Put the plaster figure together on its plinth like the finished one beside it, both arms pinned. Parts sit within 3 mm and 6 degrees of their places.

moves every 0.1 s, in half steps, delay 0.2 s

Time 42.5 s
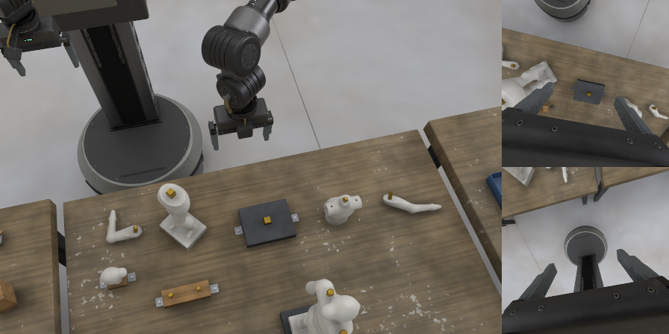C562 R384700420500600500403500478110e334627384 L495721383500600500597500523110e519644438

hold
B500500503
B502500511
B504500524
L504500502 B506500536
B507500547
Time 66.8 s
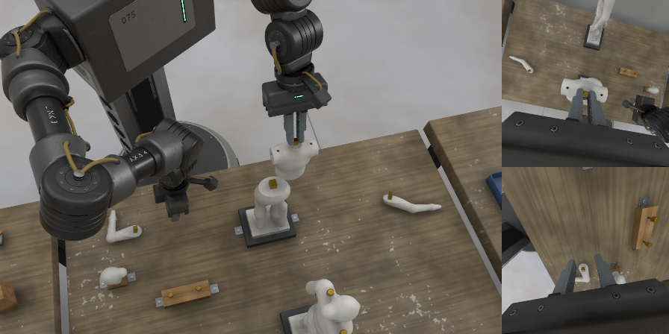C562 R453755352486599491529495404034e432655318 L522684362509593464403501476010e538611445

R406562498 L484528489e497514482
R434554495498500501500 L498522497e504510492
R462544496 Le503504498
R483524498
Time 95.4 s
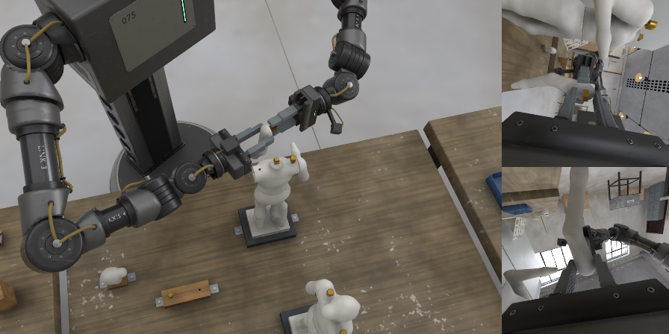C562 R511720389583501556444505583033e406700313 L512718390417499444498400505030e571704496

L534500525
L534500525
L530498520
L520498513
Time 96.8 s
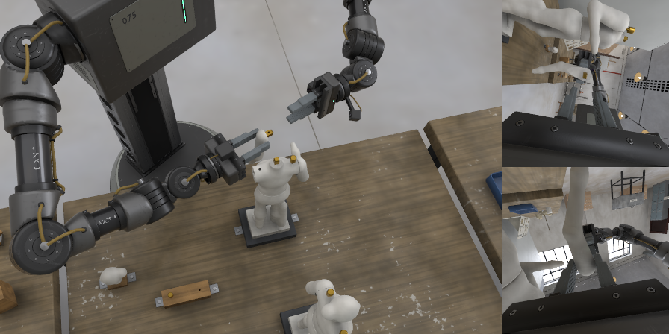C562 R509719385584501554446505584033e399698312 L524716399417499444498400505030e572699507

R447458390500532500500e396458498 L550472550
R461450402500530500500e416458501 L536482535
R479448426500522500500 L519490518
R493458448500514500500
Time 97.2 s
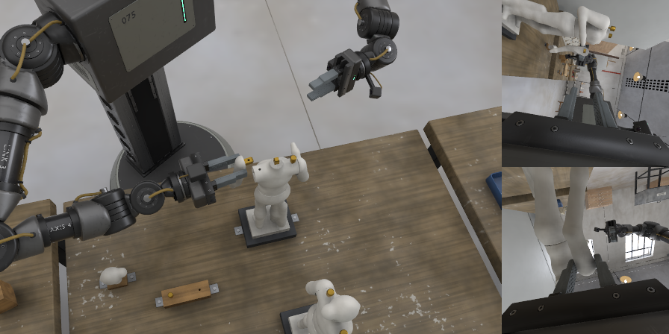C562 R496715365593501537463506593033e378692311 L537710411417499444498400505030e572693518

R508472474
R517486490
R514496502
R507498502
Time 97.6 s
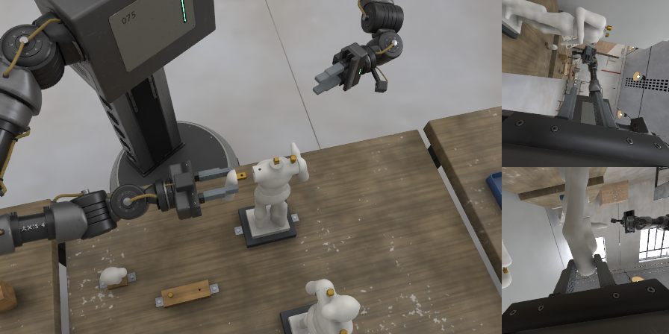C562 R493706351597501524476505597033e370686311 L540708415417499444498400505030e572692519

hold
hold
hold
hold
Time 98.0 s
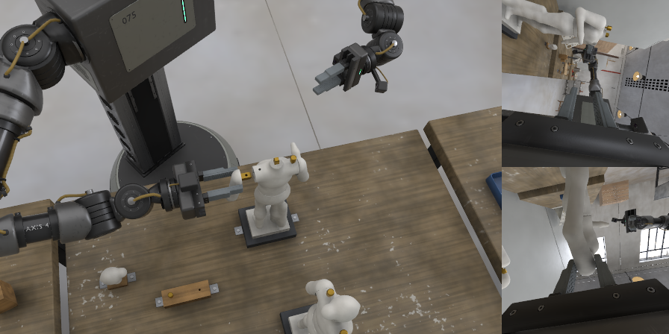C562 R495705351597501524476505597033e372686310 L540708415417499444498400505030e572692519

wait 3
R500500500499500498500
R501498502496498498500
R504498502
R507498502
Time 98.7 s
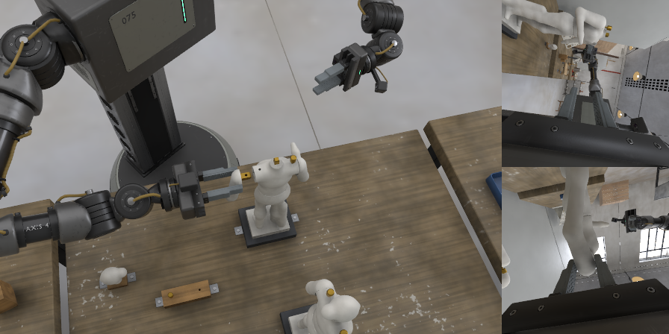C562 R495705351597501524476506597033e372686310 L540708415417499444498400505030e572692519

R508500501
R511500502
R511500502
R512498503
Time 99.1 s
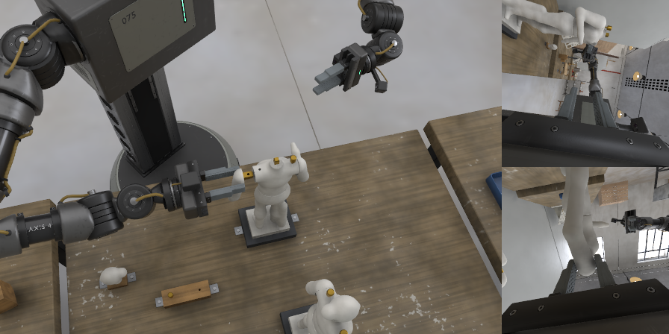C562 R496705351597501525475507597033e373686310 L540708415417499444498400505030e572692519

R511498504
R512498503
R512500503
R512500503
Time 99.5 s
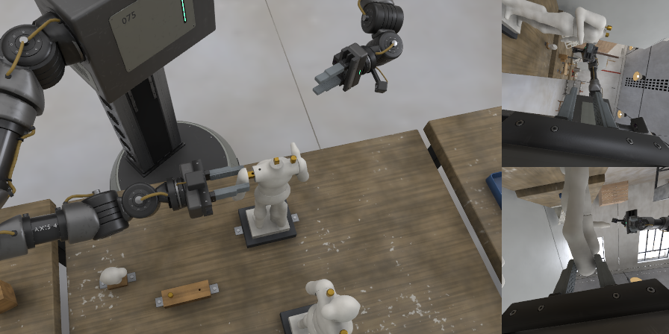C562 R499705352597501524475507597033e376686310 L540708415417499444498400505030e572692519

R511498504
R511498504
R510498503
hold
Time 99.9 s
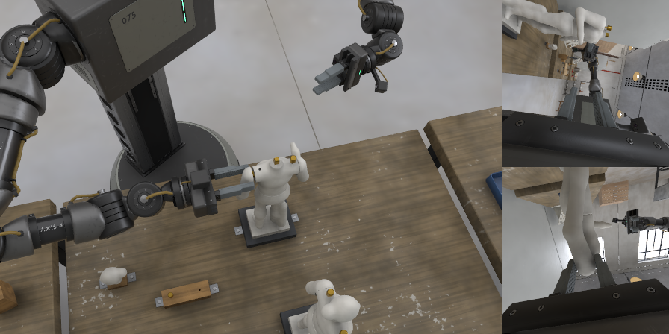C562 R501705353597501525475507597033e378687309 L540708415417499444498400505030e572692519

R500500500
hold
hold
hold
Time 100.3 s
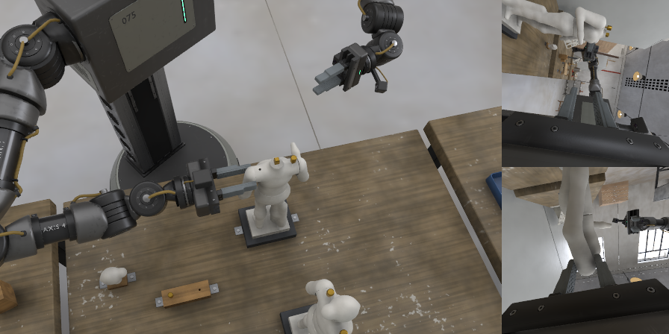C562 R502705353597501525475507597033e380687309 L540708415417499444498400505030e572692519

R500500500500500500520
hold
hold
hold
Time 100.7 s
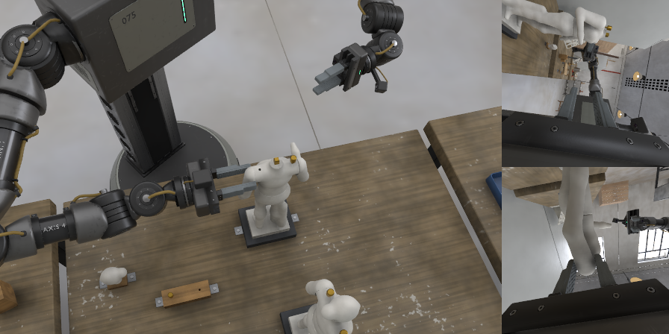C562 R502705353597501525475507597041e380687309 L540708415417499444498400505030e572692519

hold
R485498496
R464500492
R442510479498498507500
R426526468494494515481
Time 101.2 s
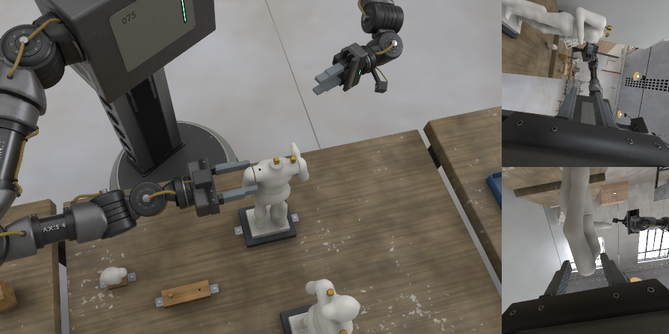C562 R501705353597501525475507597053e379687309 L540708415417499444498400505030e572692519

R425546454487490530500
R430568447482488546500
R440582440479488558500e464432505
R443588438478488564500e492442499
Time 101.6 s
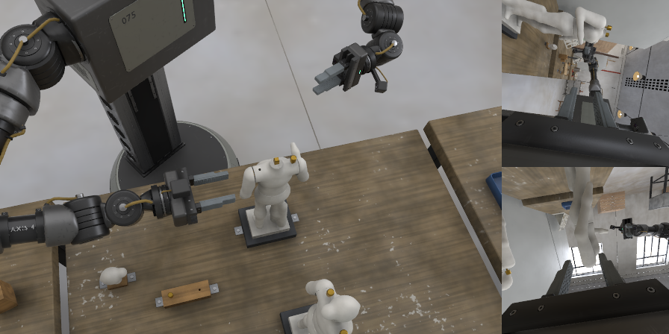C562 R488709347596511527472509596040e364682312 L540708415417499444498400505030e572692519

R445590434479492566500e511448494
R446588435481496564500e531458492
R445588434482500566500e550458487
R445590431481504567500e569462485
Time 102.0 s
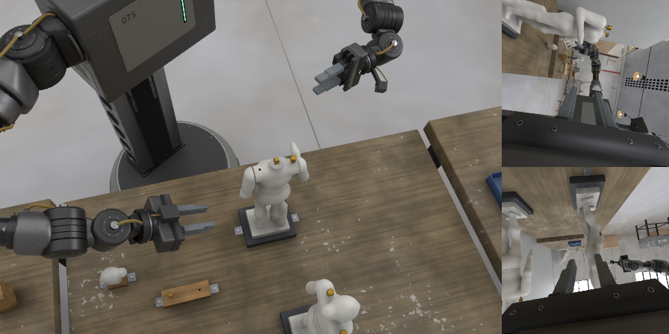C562 R477726336581550530462508592034e360672312 L540708415417499444498400505030e572692519

R447588433481508567500e581464484
R447586433481510567500e594468485
R445586434481514567500e609474488
R445586434481518564500
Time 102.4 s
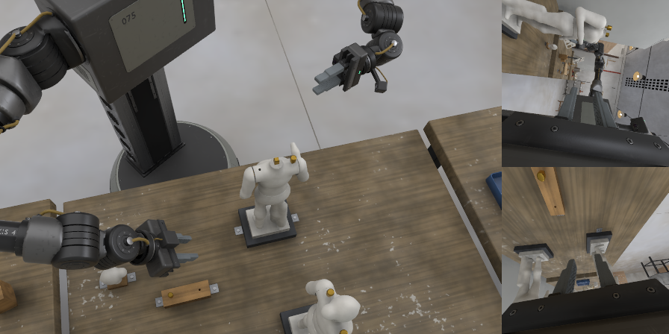C562 R466743323553582521461501592034e370665310 L540708415417499444498400505030e572692519

R450584437482518556500
R457578442485516546500
R470570460490510530500
R483556478494506515500
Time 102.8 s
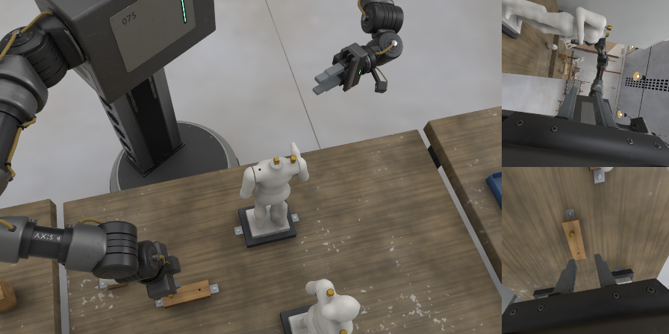C562 R455759311517598508472497596034e389662308 L540708415417499444498400505030e572692519

R494534492
hold
hold
hold
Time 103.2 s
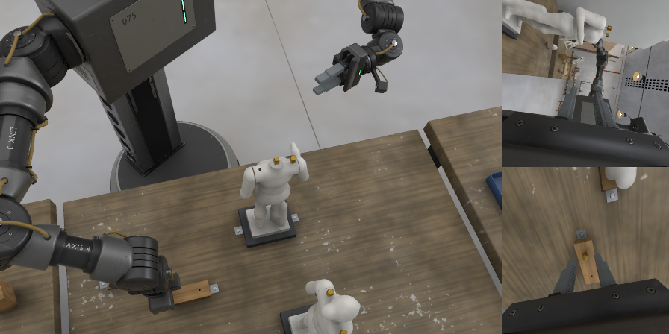C562 R451770305503600503477498597034e398667308 L540708415417499444498400505030e572692519

hold
R503516500
R506528501500498503493
R504536502
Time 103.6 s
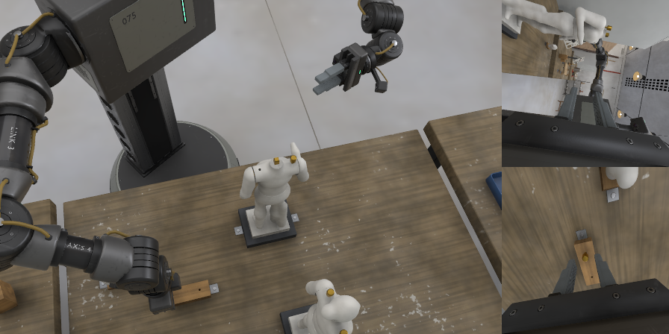C562 R451771305504600503477498597034e398667308 L540708415417499444498400505030e572692519

R504528502498500501486
R501518502
R500510500500500500480
hold
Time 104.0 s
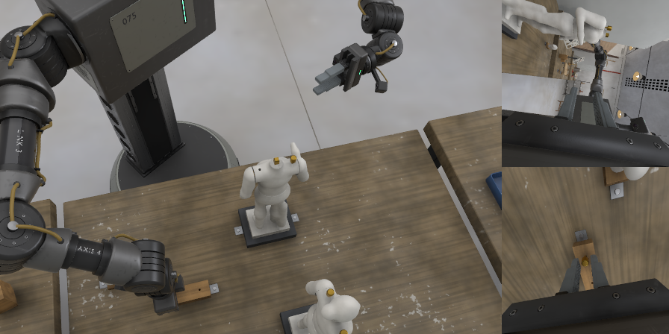C562 R452777305502600502477498597020e401671308 L540708415417499444498400505030e572692519

hold
hold
R500500500
R500484500
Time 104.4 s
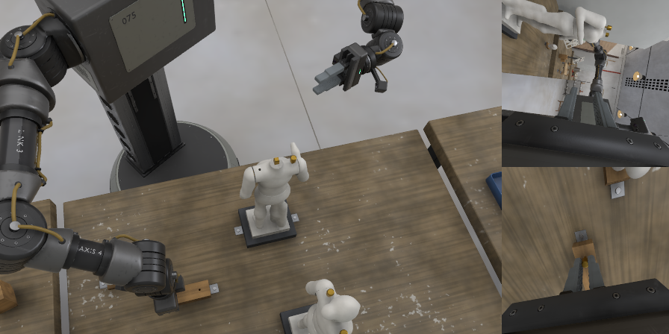C562 R452777305502600503477498597011e401672308 L540708415417499444498400505030e572692519

R500464500
R500444500
R505432504
R521412512e502444503
R540396520500500500500e519432508
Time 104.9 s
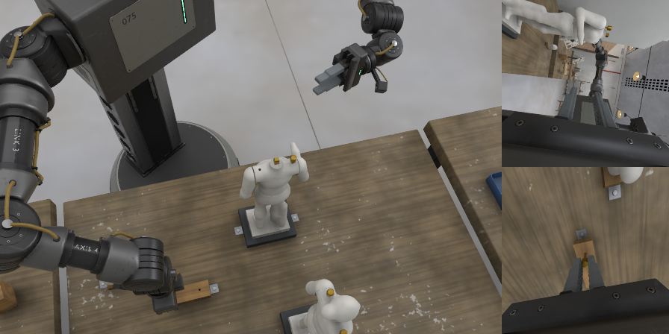C562 R452773305502600503477498597011e400668308 L540708415417499444498400505030e572692519

R556380528e534420515
R560380537
R564376545
R563378547500500503500
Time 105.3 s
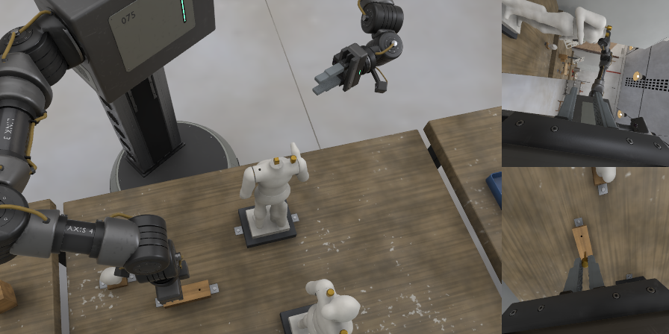C562 R457756308503600502477498597011e402656309 L540708415417499444498400505030e572692519

R566382551e559418538
R567384555498500501500e562408549
R569384558498500501500e560402560
R567386562498500501500e560404570
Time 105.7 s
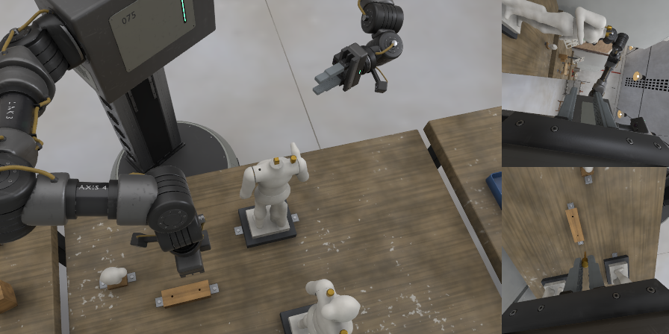C562 R469732316502600502477499597011e411641315 L540708415417499444498400505030e572692519

R567388565e560416573
R566392568498500501500e557420579
R568396574e559424588
R568404577e560434593
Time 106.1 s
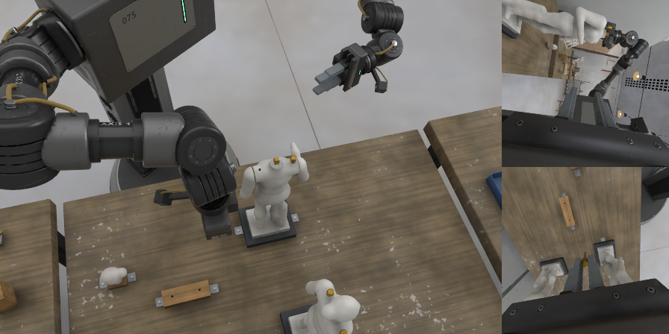C562 R484707329501600501477500597011e423623327 L540708415417499444498400505030e572692519

R566414581e555442593
R561430577500500500500e550454590
R547456565
R532486549
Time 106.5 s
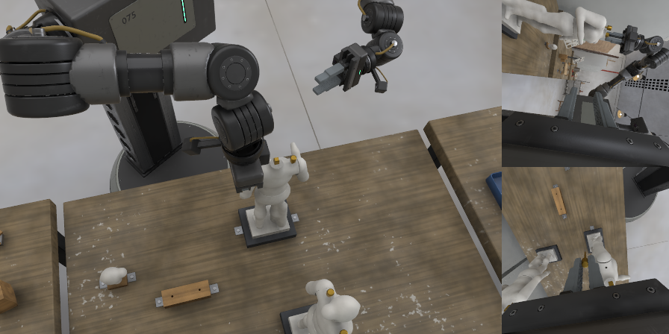C562 R497688343500600500477500597011e434610344 L540708415417499444498400505030e572692519

R518514527500500500500
R509528508
R501524502
hold
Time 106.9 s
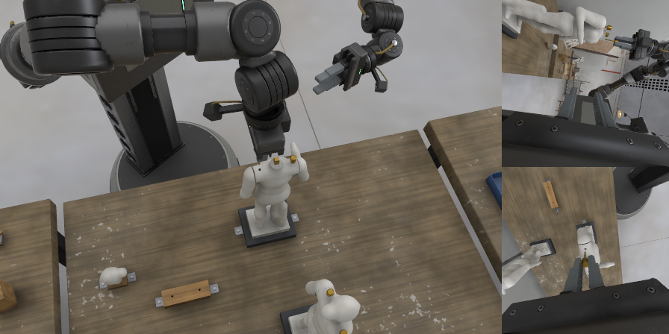C562 R505683354500600500477500597011e440607354 L540708415417499444498400505030e572692519

R498502501
hold
hold
R500500497
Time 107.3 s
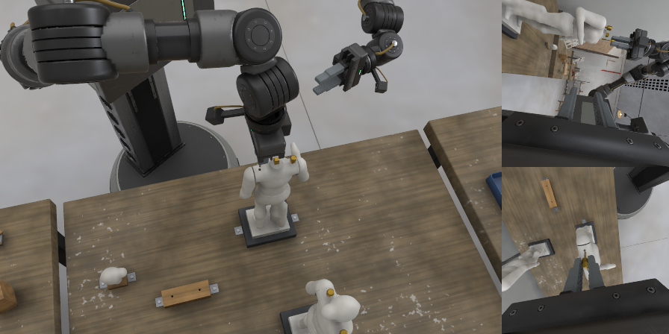C562 R505686354500600500477500597011e441608352 L540708415417499444498400505030e572692519

R499502496
R498504497498500501500
R499508498
R500510500
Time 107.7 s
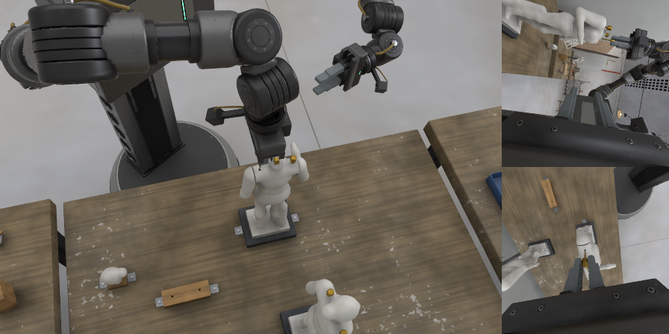C562 R505687354500600500477500597011e441608352 L540708415417499444498400505030e572692519

R500512500
R499512498
R499514498
R499512498
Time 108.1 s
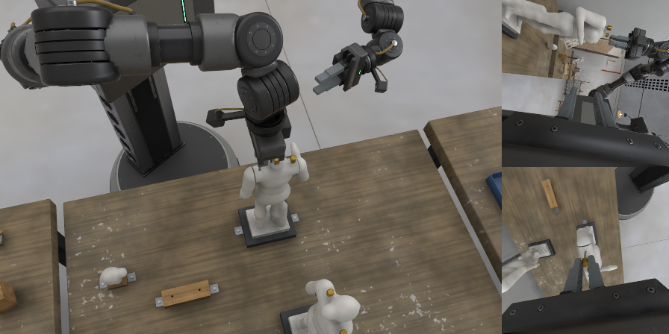C562 R505688353499600499477501597011e442609352 L540708415417499444498400505030e572692519

R498514501
R498512501
R500514500
R499512498
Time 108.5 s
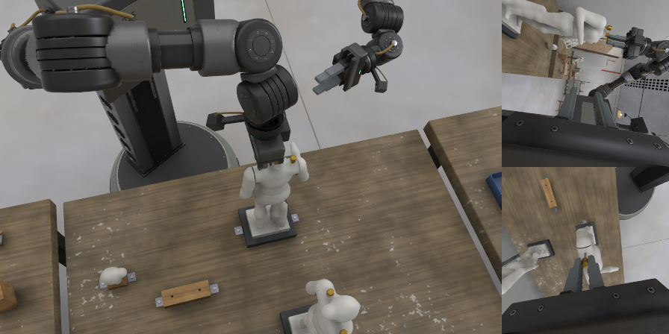C562 R505691353500600499477501597011e442610350 L540708415417499444498400505030e572692519

R499512498
R500512500
R500512500
R500512500
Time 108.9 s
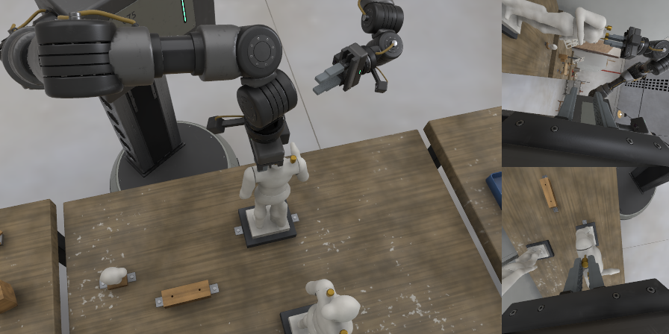C562 R505693353500600499477501597011e442612349 L540708415417499444498400505030e572692519

R500512500
R500510500
R500506500
hold
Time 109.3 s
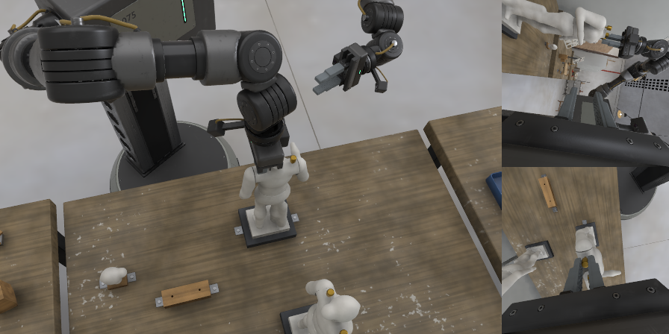C562 R505696353500600499477501597011e443613349 L540708415417499444498400505030e572692519

hold
R500502500500500500520
hold
hold
hold
